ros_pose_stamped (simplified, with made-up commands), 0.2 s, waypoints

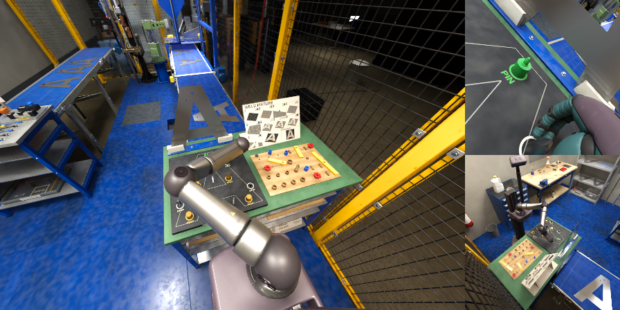R 636 -22 45, 0 0 -100, 95 31 0, 20, tips 15 30 124, 24 65 125, 6 65 124, -10 42 56, -22 42 51. Base. Camera 20 131 758, 66 -20 -72, -29 -96 0
pose: {position: {x: 0.6358, y: -0.0220, z: 0.0449}, orientation: {x: -0.589, y: -0.808, z: 0.000, w: 0.001}}
gripper: {position: 0.0197}
thumb: {thumb_x: 0.0146, thumb_y: 0.0304, thumb_z: 0.1236}
index: {index_x: 0.0237, index_y: 0.0655, index_z: 0.1251}
middle: {middle_x: 0.0065, middle_y: 0.0649, middle_z: 0.1244}
ring: {ring_x: -0.0098, ring_y: 0.0422, ring_z: 0.0561}
little: {little_x: -0.0218, little_y: 0.0415, little_z: 0.0510}
base: {forward: 0.0000, left: 0.0000, turn_left: 0.000}

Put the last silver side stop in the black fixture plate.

pose: {position: {x: 0.6357, y: -0.0217, z: 0.0651}, orientation: {x: -0.590, y: -0.808, z: 0.000, w: 0.001}}
gripper: {position: 0.0310}
thumb: {thumb_x: 0.0146, thumb_y: 0.0234, thumb_z: 0.1236}
index: {index_x: 0.0238, index_y: 0.0697, index_z: 0.1251}
middle: {middle_x: 0.0065, middle_y: 0.0698, middle_z: 0.1244}
ring: {ring_x: -0.0098, ring_y: 0.0402, ring_z: 0.0621}
little: {little_x: -0.0209, little_y: 0.0395, little_z: 0.0560}
base: {forward: 0.0001, left: 0.0000, turn_left: 0.000}
